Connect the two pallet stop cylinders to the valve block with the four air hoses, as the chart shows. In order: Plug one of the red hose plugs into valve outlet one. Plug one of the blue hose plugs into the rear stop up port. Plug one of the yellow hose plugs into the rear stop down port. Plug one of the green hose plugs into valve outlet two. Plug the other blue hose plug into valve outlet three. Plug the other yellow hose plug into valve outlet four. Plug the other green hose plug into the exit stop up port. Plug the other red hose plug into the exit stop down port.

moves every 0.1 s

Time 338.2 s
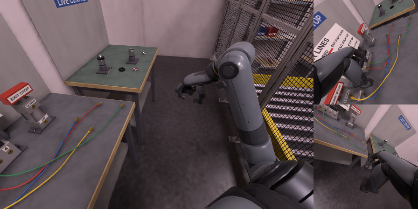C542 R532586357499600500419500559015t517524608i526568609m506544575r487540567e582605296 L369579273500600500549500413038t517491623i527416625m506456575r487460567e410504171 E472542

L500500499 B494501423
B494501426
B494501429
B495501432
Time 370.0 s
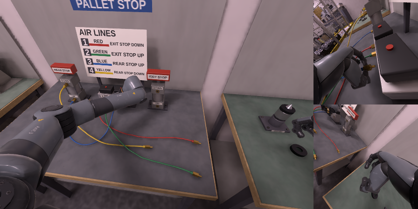C544 R607585304500600501478499598015t517524608i526568609m506544575r487540567e604605225 L439640392489598514597508522003t517468607i525442609m506455563r486457556e425578316 E514544

L497500504
L498499502500499500500
hold
L500500500
hold
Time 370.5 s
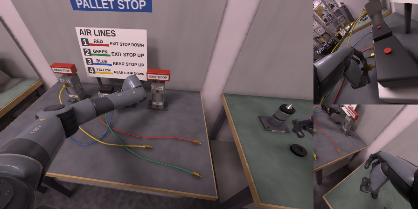C544 R607585304500600501478499598015t517524608i526568609m506544575r487540567e604605225 L438640393488598514597508523003t517468607i525442609m506455563r486457556e426578317 E514544

hold
hold
L500501501501501500500
hold
L500502502500501500500
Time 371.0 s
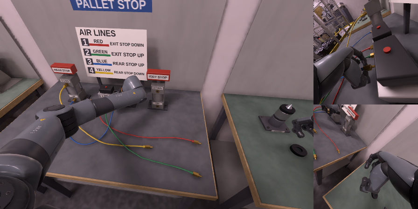C544 R607585304500600501478499598015t517524608i526568609m506544575r487540567e604605225 L438641394488598515597508522003t517468607i525442609m506455563r486457556e426578317 E514544

L500502503500502500500
L500501504500502500500
L500500504
L500500504500501500500
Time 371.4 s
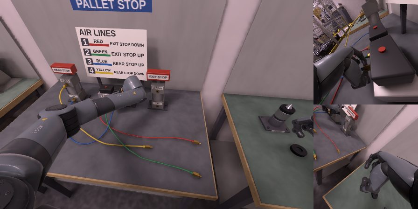C544 R607585304500600501478499598015t517524608i526568609m506544575r487540567e604605225 L438641395489598515598508520003t517468607i525442609m506455563r486457556e427578317 E514544

L500500503
L500499503
L500499503
L500500503
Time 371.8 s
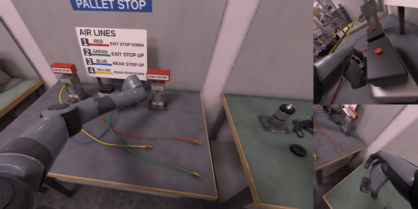C544 R607585304500600501478499598015t517524608i526568609m506544575r487540567e604605225 L438641397489598515598508520003t517468607i525442609m506455563r486457556e429578318 E514544

L500500503
L501499503
Lt503493497i500506497
L501500502t503491496i499508496
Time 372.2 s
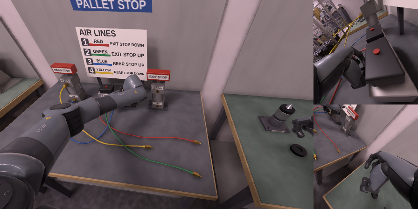C544 R607585304500600501478499598015t517524608i526568609m506544575r487540567e604605225 L439641398489598515598508520003t517468607i525442609m506455563r486457556e430578318 E514544

Lt503490496i499509496
Lt503488495i499510495
Lt504487494i499512494
Lt504486494i499513493
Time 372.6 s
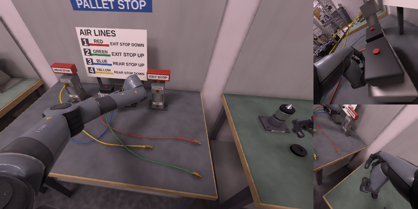C544 R607585304500600501478499598015t517524608i526568609m506544575r487540567e604605225 L439641398489598515598508520002t517467606i525442609m506455563r486457556e430578318 E514544

hold
Lt504485493i499514492
hold
L500499501500501500500
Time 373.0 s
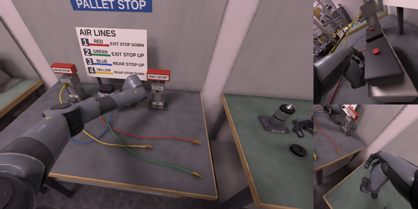C544 R607585304500600501478499598015t517524608i526568609m506544575r487540567e604605225 L439641398489598515598508520002t516467606i525442609m506455563r486457556e430578318 E514544

L501499502
L501499504500501500500
L502499504
L502499504500501500500
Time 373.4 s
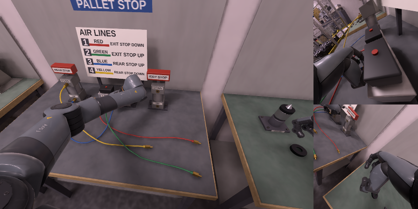C544 R607585304500600501478499598015t517524608i526568609m506544575r487540567e604605225 L439641399489598515598508518001t516466606i525442609m506455563r486457556e431578319 E514544

L502499504500502500500
L502498505
hold
L502499505500502500500
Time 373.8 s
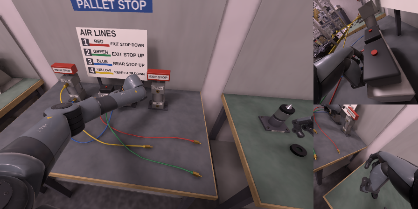C544 R607584304500600501478499598015t517524608i526568609m506544575r487540567e604605225 L439641399489598515598508517001t515466606i525442609m506455563r486457556e431577319 E514544

hold
hold
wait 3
Lt507486493i499516491
L503500503
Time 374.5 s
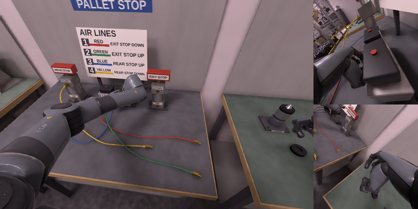C544 R607584304500600501478499598015t517524608i526568609m506544575r487540567e604605225 L439641399489598515598509516001t515466606i525442609m506455563r486457556e431577319 E514544

L504500503
L504500504500501500500
L503500505500502500500
L503499505
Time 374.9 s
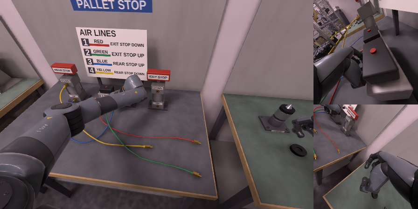C544 R607584304500600501478499598015t517524608i526568609m506544575r487540567e604605225 L439641400489598516599509515001t516466606i525442609m506455563r486457556e431578319 E514544

L503499505
hold
hold
L503500505
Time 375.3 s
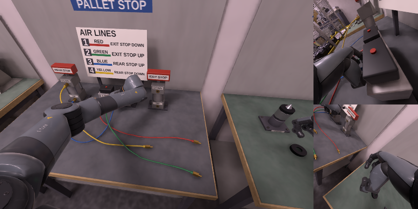C544 R607584304500600501478499598015t517524608i526568609m506544575r487540567e604605226 L439641400489598516599509515001t516466606i525442609m506455563r486457556e431578319 E514544

hold
hold
hold
L503500504
L502500503
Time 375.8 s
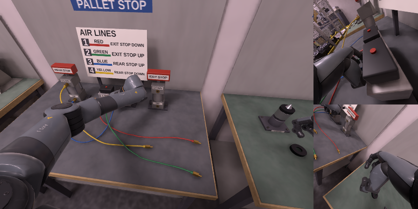C544 R607584304500600501478499598015t517524608i526568609m506544575r487540567e604605226 L439641400489598516599509515001t517466606i525442609m506455563r486457556e431578319 E514544

L501500502
Lt504489495i499512493
L501500503t501496499i499505498
Lt500501500i500499500
Lt500501500
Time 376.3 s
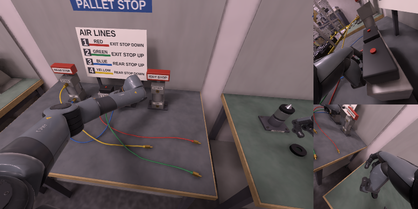C544 R607585304500600501478499598015t517524608i526568609m506544575r487540567e604605225 L439641400489598516599509514003t516467607i525441609m506455563r486457556e430578319 E514544

L501500502t500502500i500499500
L500500501499501500500t500502500i500499499
R500500500 L499500499t500505500i500497499
L499500499500500500500i500497499
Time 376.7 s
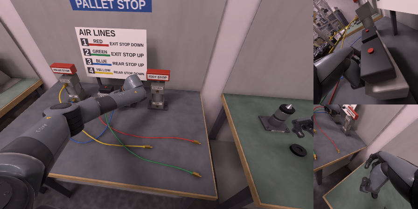C544 R607585304500600501478499598015t517524608i526568609m506544575r487540567e604605225 L439641400489598515599509513006t516470607i525439609m506455563r486457556e430577318 E514544

Lt500501500i500496500
hold
hold
L498500497500499500500e496497500
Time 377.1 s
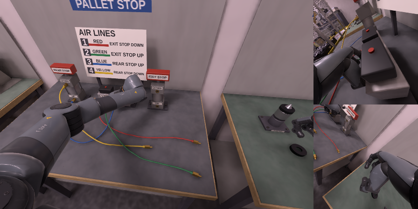C544 R607585304499600501478499598015t517524608i526568609m506544575r487540567e604605225 L439641400489598515599509513009t516471607i525437608m506455563r486457556e430578318 E514544

L498499495
L498499494500499499500
L498500493500498499500
L500500494t501500500m500500502r500501502
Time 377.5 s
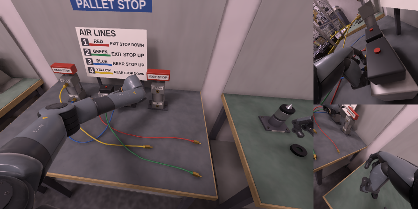C544 R607585304500600501478499598015t517524608i526568609m506544575r487540567e604605225 L438641397489598515598508516009t516471607i526435609m506455563r486457556e427577318 E514544

L501500496
L501500498m500501504r500501503
Lt500501500m500501505r500501505
Lt500501501m500501507r500502506
